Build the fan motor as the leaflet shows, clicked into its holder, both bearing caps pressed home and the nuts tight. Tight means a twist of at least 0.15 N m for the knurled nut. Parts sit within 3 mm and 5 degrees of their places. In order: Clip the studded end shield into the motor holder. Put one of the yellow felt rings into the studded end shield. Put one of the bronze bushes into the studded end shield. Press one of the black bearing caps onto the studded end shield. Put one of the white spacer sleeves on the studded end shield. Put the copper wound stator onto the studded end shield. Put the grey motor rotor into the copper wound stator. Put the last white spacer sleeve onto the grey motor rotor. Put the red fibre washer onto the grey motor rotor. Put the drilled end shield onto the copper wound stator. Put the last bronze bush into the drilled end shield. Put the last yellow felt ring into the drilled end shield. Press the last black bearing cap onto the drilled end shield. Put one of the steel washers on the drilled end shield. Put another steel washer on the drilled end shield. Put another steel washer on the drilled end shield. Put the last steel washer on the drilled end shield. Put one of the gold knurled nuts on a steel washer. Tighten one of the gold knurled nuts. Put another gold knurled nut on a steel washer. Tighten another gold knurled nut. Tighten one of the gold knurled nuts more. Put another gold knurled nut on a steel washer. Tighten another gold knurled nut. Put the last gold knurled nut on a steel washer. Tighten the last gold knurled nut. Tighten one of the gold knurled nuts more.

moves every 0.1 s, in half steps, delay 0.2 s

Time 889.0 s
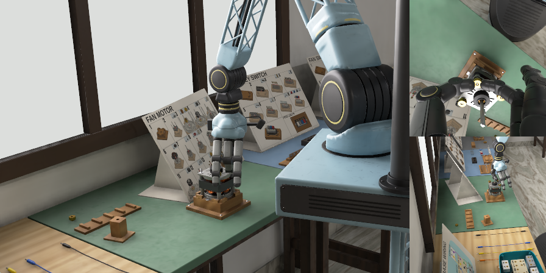C517 R512653669500600500482500402013t500481656i530603673m500517659r470601673e551481633

R500500500t500496501i500510493m500503500r500510493
R500500500500484500500t500496502i500511492m500504501r500512491
R500500500500448500500i500511492r500511492
R500500500500420500500i500509494r500509494
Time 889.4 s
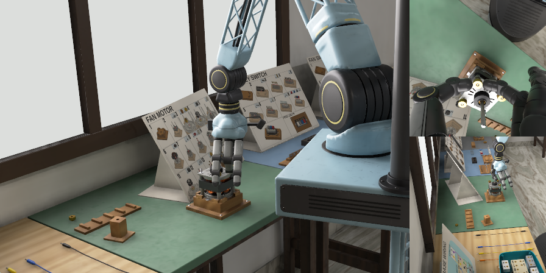C517 R512653669500600500487500401021t500477657i530614665m500521659r470613666e551481633

R500500500500410500500i500506495r500506495
R500500500500426500500r500504497
R500500500500464500500i500503498
Ri500505496r500504496
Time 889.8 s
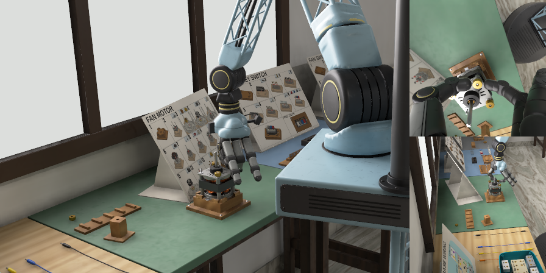C517 R513653669500600500545500410024t500475658i530621660m500523660r470621660e559482637

R499500498500500500500i500503497r500502498
Rr500502498
Ri500501499
hold
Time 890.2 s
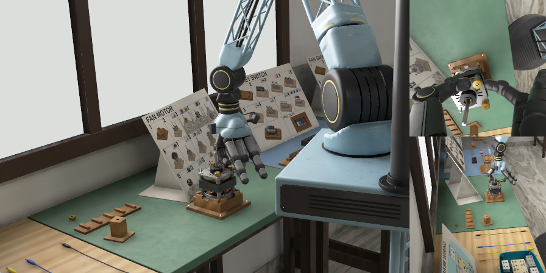C517 R512653669500600500548500412024t500475658i530623659m500523660r470622659e559483638

hold
Rt500503500i500502498m500497500r500502498
Rt500505500m500495500
R500502500
Rt500504500m500495500
Rt500503500m500495500
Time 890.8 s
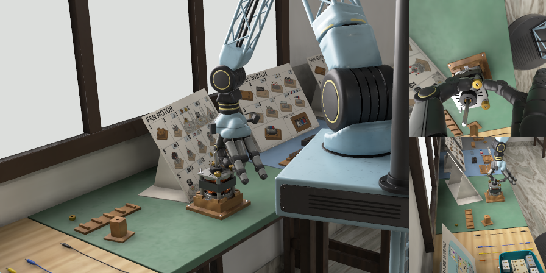C517 R512653669500600500548500412017t500478658i530622659m500519660r470622660e559483638

Rt500503500m500495500
Rt500504500m500495500
Rm500494500
Rt500505499m500499499
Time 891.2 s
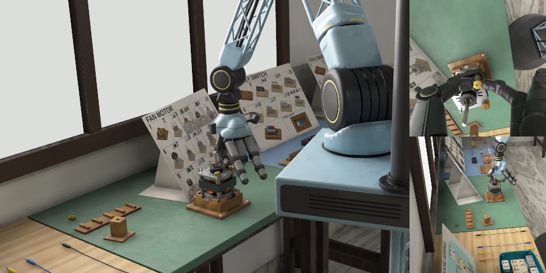C517 R512653669500600500548500412013t500480658i530622659m500516661r470622660e559483638

Rt500505499
Rt500501499m500496498
R499504498t500504497i500500499m500489495r500500499
R499504498500520500500t500508495i500496503m500483492r500497503
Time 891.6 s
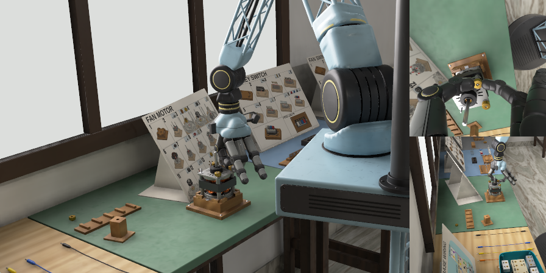C517 R512653669500600500548500412012t500482658i530622659m500517660r470622660e559483638

R500504500500564500500t500510494i500493506m500483491r500494505e466494483
R500504500500578500500t500509495i500494505r500493505e461492478
R500504500500546500500i500495503r500493505e477498488
Rt500508497i500496503r500494504
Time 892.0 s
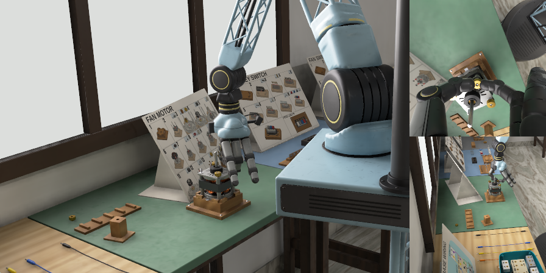C517 R512653669500600500514500401007t500483655i530614666m500513658r470615665e554481635

Ri500498501r500493505
R500504500500500500500r500493504
Rr500496503
Ri500496502
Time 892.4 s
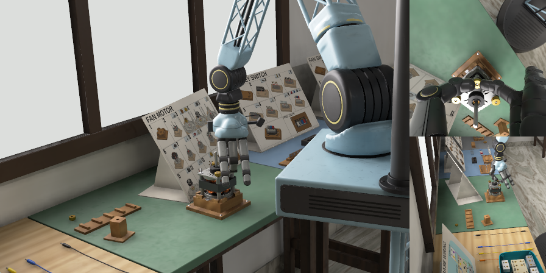C517 R512653669500600500508500400006t500483655i530608670m500513658r470606671e553481634

Ri500494503r500499501
Rt500507498i500496502m500487494r500503498
Rt500502500i500506496m500495499r500507495
R500502500t500499501i500511493m500502501
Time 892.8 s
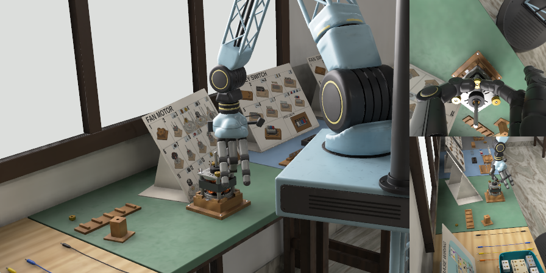C517 R512653669500600500508500400007t500483655i530603672m500513658r470605672e553481634

Rt500497501i500512493m500503501r500506496
Rt500496501i500509494m500504501r500510493
R500502500t500496501i500506495m500503500r500510493
R500500500500498500500t500495501i500505495m500504500r500509492
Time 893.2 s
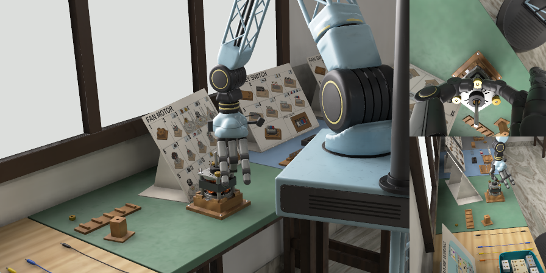C517 R512653669500600500508500400016t500479656i530616664m500518659r470612668e554481634

R500500500500482500500t500497501i500505495r500506495
R500500500500460500500i500505496m500503501r500507494
R500500500500448500500t500499501i500504497
R500498500501446502500
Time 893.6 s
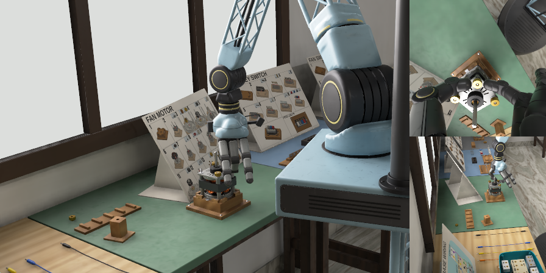C517 R512653669500600500522500402023t500475657i530622659m500522660r470622660e555482636

R500498500501462502500
R500500500500484500500r500501499
hold
hold
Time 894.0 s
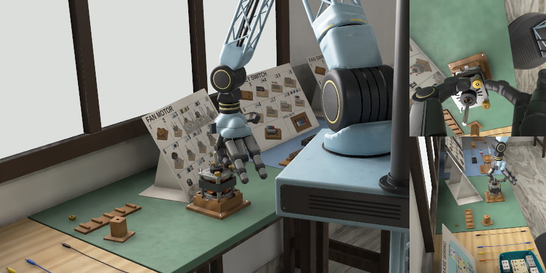C517 R513653669500600500548500412025t500475658i530624657m500523660r470624657e559483638

hold
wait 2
Rt500503500m500497500
Rt500505500m500495500
Rt500505500m500495500
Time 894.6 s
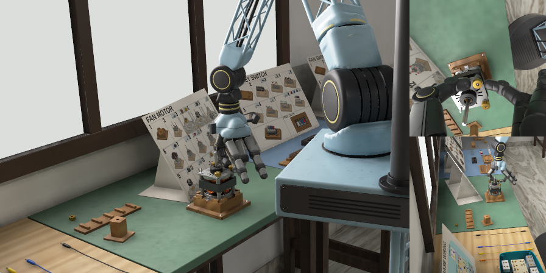C517 R512653669500600500548500412024t500475658i530624657m500522660r470625657e559483638

R500502500t500504500m500495500
Rt500503500m500495500
Rt500503500m500495500
Rt500504500m500494500
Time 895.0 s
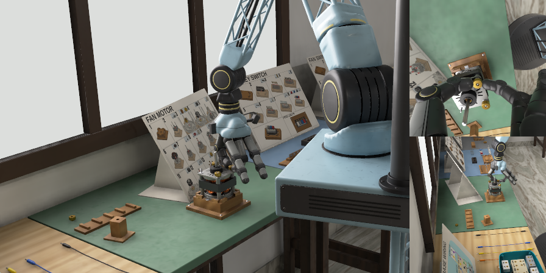C517 R512653669500600500548500412015t500479658i530624657m500517661r470625657e559483638

Rm500494499
R500502500t500505499m500499499
hold
Rt500500499m500498499
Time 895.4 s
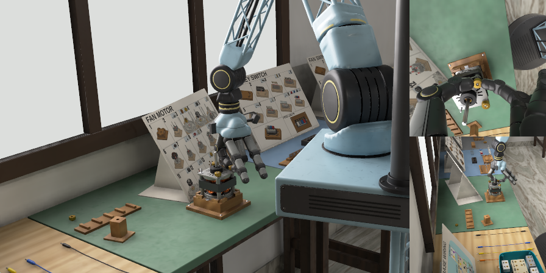C517 R512653669500600500548500412011t500482659i530624657m500515661r470625657e559482638

R502504499t500504497i500497503m500489495r500497503
R502504499500514500500t500500499i500499500m500498499r500499501
R500504500500556500500t500505500i500501499r500500499
R500504500500580500500t500503499i500500499m500495498r500500499
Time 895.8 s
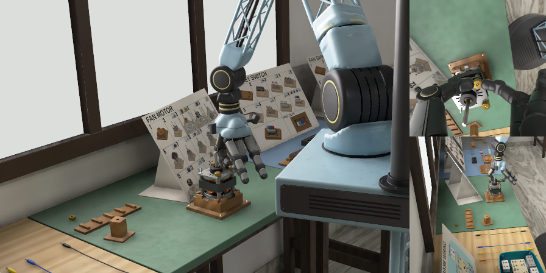C517 R513653669500600500544500410011t500481657i530624658m500515660r470624658e559482637

R497502499500554500500t500506497i500499501m500488495r500498502
R499502498t500509495i500495504m500482491r500496503
Rt500509495i500493505r500494505
Ri500492506m500485493r500493506
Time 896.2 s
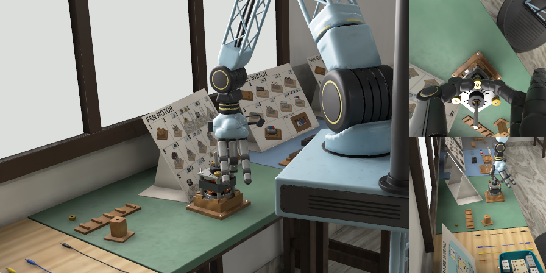C517 R512653669499600500508500400009t500482656i530619662m500514658r470618663e554481635

Ri500492505r500492506
Rt500507498i500492505
Ri500492505
Rt500504499i500499501m500492496r500501499
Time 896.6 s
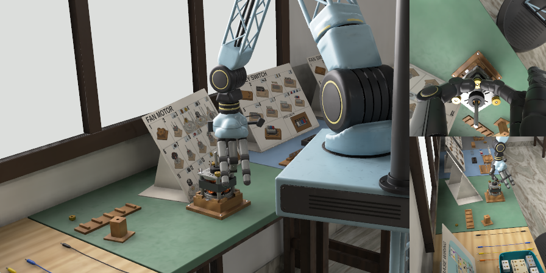C517 R512653669500600500508500400006t500484655i530608670m500513658r470610669e554481635

R502504499t500501500i500506496m500499500r500505497
R502502499t500499501i500509494m500502501r500507495
R500500500t500497501i500509494m500503501r500508494
R500500500t500496501i500507495m500503500r500506496
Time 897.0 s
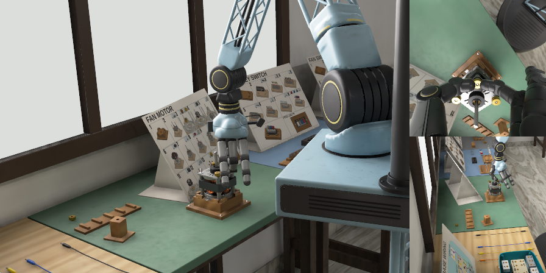C517 R512653669500600500508500400010t500482656i530611668m500515659r470612667e554481635

Rt500496501i500505496m500503500r500504497
R500500500500494500500t500495501i500505496m500505500r500505496
R500500500500472500500i500506495m500504501r500506495
R500500500500452500500t500497501i500505496m500503501r500505496
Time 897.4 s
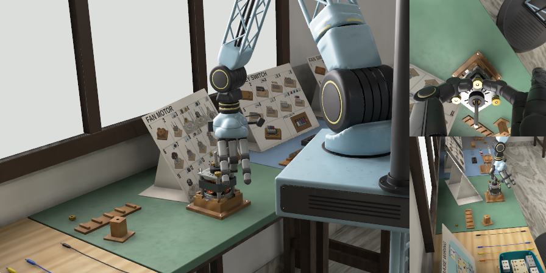C517 R512653669500600500510500400019t500478657i530619662m500520659r470619662e554481635

R500500500500446500500i500503497r500504497
R500500500500452500500
R500500500501472502500r500502498
hold
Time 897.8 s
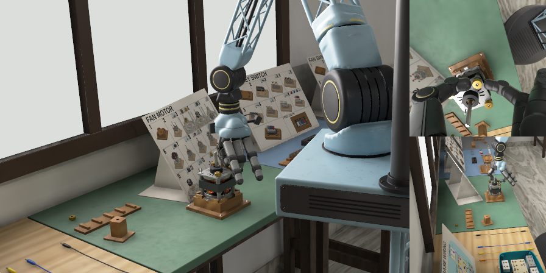C517 R512653669500600500545500410024t500475657i530623658m500522660r470623658e559483638

R499498498500500500500
hold
R498500501
hold
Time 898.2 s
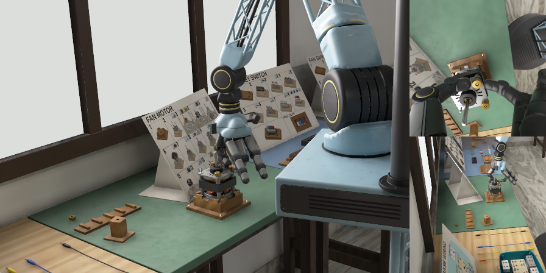C517 R512653669500600500548500412025t500475657i530624657m500522660r470624657e560483638

hold
Rt500501500m500499500
Rt500504500m500496500
R502502499t500505500m500495500
Rm500495500
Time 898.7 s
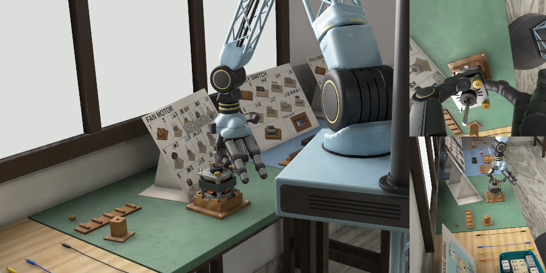C517 R512653669500600500548500412022t500476657i530624657m500521660r470624657e560483638

Rt500504500m500495500
R500500500m500495500
Rt500504500m500495500
R500500500500524500500t500504500m500495500
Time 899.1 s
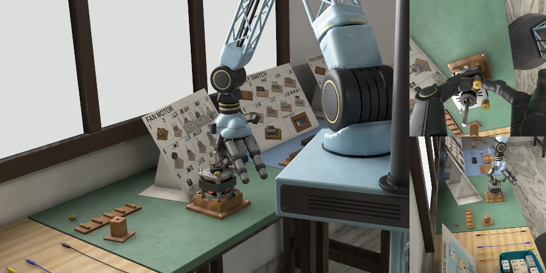C517 R513653669500600500548500412013t500480658i530624657m500516660r470624657e560483638

R500500500500556500500t500504500m500499500e468492482
R499502498500574500500t500505500m500499499
R499502498500578500500t500500499m500498498
R502502499500578500500t500502498i500498502m500493497r500498502
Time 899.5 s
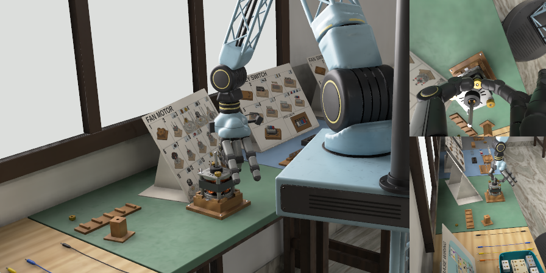C517 R512653669499600500515500401012t500482658i530624657m500517661r470624657e555481635

R502500499502578499500t500504497i500493506m500490496r500493506
R500502500501554497500t500506497i500493506m500489495
R498500501499522498500i500492506r500492506
Ri500492506r500492506
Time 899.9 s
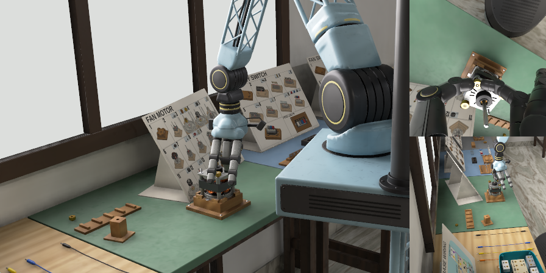C517 R513653669500600501463501407009t500482657i530619662m500514659r470619662e548480631

Ri500492506r500492506
Ri500492505r500492505
Ri500492505r500492505
Ri500493504r500494504
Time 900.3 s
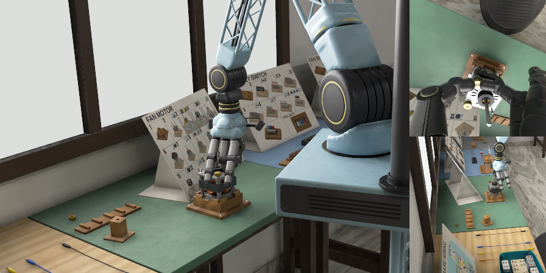C517 R512653669500600500462500408008t500483656i530610669m500514659r470610669e548480631

Rt500502500i500501500m500495498r500501500
Rt500497501i500512492m500503500r500512492
Rt500493502i500515489m500508502r500517487
Rt500493502i500512491m500508502
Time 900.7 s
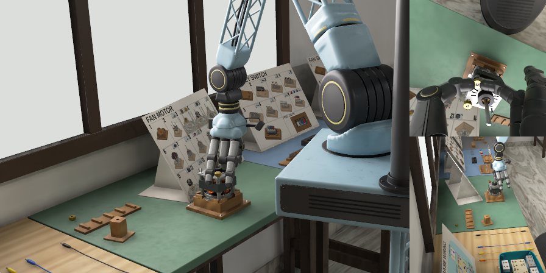C517 R512653669500600500462500408010t500482656i530609669m500515659r470609669e548480631

Rt500495501i500510492r500509492
hold
Rt500499500i500503497m500501500
R500500500500496500500
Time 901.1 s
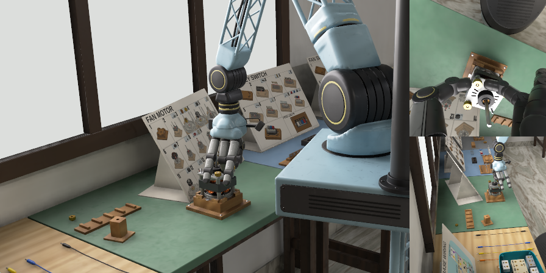C517 R512653669500600500462500408024t500475658i530624658m500523660r470624658e548480631

R500500500500470500500i500501499
R500500500500440500500i500504496
R502500499501426502500i500504496
R500500500501422502500
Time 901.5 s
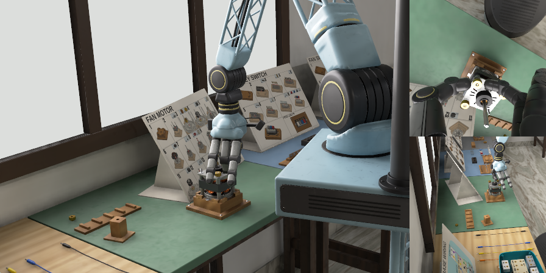C517 R512653669500600500484500401025t500475658i530622659m500523660r470624657e550481633

R500500500500422500500
R500500500500426500500i500504496
R500500500500452500500
R500500500500482500500
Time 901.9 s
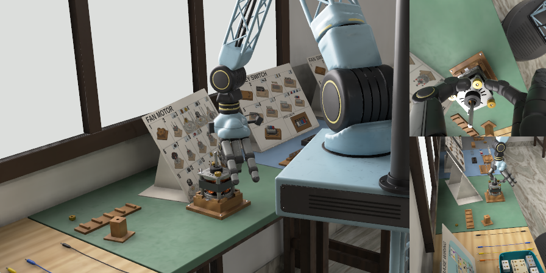C517 R512653669500600500541500409025t500475658i530622660m500523660r470624657e558482637

hold
hold
hold
hold
hold
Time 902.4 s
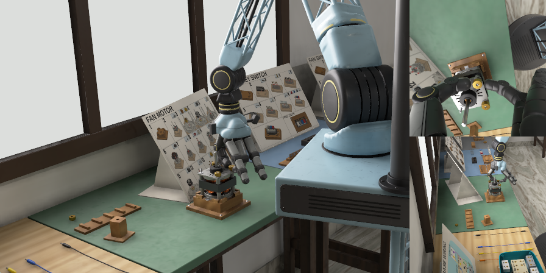C517 R513653669500600500548500412025t500475658i530622660m500523660r470624657e559483638

Rt500503500i500503497m500496500
Rt500505500m500495500
Rm500495500
Rt500504500m500495500
Rt500503500m500494500
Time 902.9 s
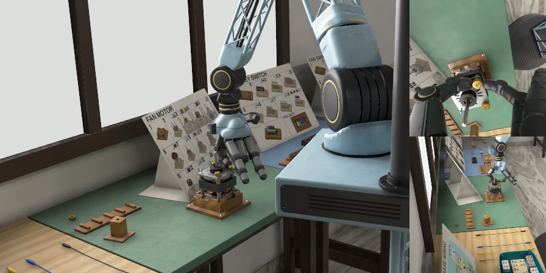C517 R512653669500600500548500412018t500478658i530621660m500519660r470624657e559483638

Rt500503500
R500502500500514500500t500504499m500499499
R500502500500546500500t500504499
R500502500500570500500t500505499
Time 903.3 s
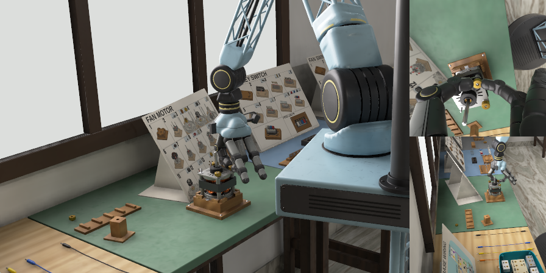C517 R513653669500600500544500410013t500480658i530621660m500516661r470624657e559482637

R501502497500578500500m500499500
R501502497500580500500t500504500e460494479
R501504497500580500500t500499500m500499499e460496479
R498504496500564500500t500501499i500503497m500495498r500499502e468498484
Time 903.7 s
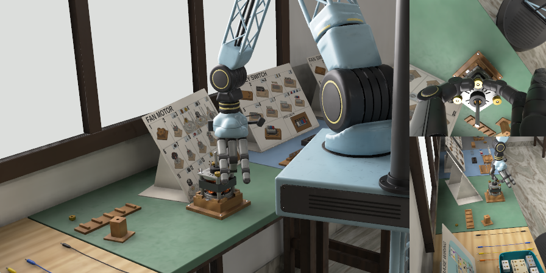C517 R513653669500600501490501401013t500482658i530621660m500519661r470624657e552481633

R499504498500532500500t500504498i500499501m500491496r500494505e483500492
Rt500507497i500495504m500489495r500493506e493500499
Ri500493506r500489509
R499504498t500505498i500492506m500492497r500494505
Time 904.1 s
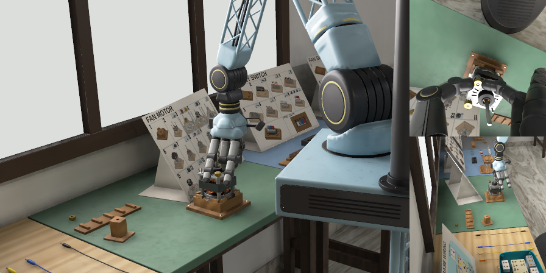C517 R513653669499600501461501408010t500482657i530619662m500516659r470617664e548480631

Ri500493505r500495503
Rt500503500i500499501m500495499r500499500
Rt500500501i500507495m500499500r500505496
Rt500498501i500511492m500502501r500508494
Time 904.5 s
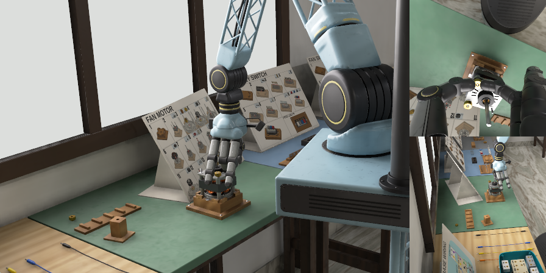C517 R512653669500600501462501408009t500483656i530608670m500515658r470609669e548480631

Rt500497501i500507494m500503501r500508495
Rt500496501i500507494m500503501r500507495
Rt500495500m500504500r500505496
Rt500496500i500505496r500504497
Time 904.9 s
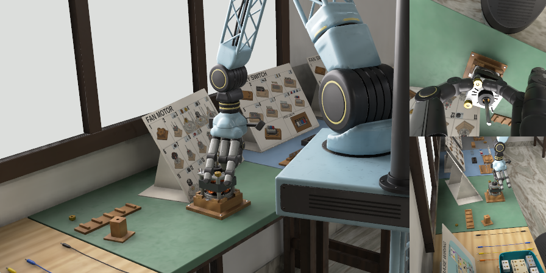C517 R512653669500600501462501408017t500479657i530615665m500519659r470620662e548480631

Ri500505496m500502500r500503497
R500500500500494500500t500499501i500505496r500503497
R500500500500468500500t500499501i500505496m500501501r500504496
R500500500500438500500i500504496
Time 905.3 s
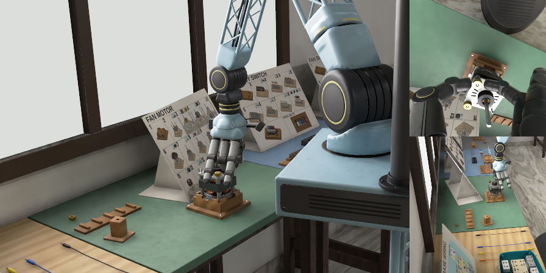C517 R512653669500600501464501407024t500475657i530620661m500522659r470621661e548480631

R502500499500424500500i500503497
R500500500500422500500
R500500500500422500500
R500500500500428500500
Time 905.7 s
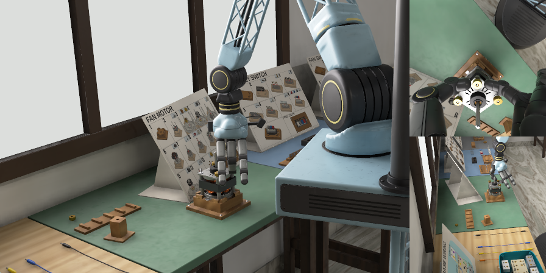C517 R512653669500600501515501401025t500475658i530624657m500523660r470621660e554481635

R500500500500454500500
hold
hold
hold
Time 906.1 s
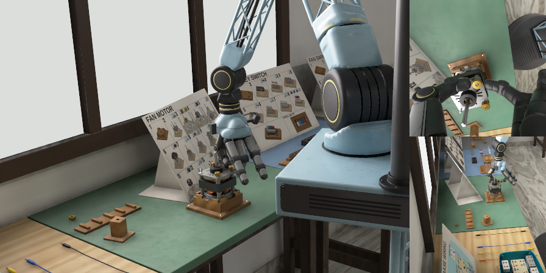C517 R513653669500600500548501413025t500475658i530624657m500523660r470621660e559483638

hold
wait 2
Rt500504500m500496500r500504497
Rt500505500m500495500
Rt500505500m500495500
